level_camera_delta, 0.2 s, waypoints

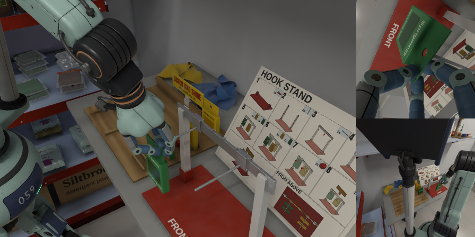R -58 431 503, 24 96 17, 81 -29 50, 6, tips 0 -4 145, 12 9 149, -12 9 149. Base. Camera 672, -2 58 82, 100 4 0

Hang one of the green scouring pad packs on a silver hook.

R505500504500500500498t500509495i500495499m500495499 B500500500
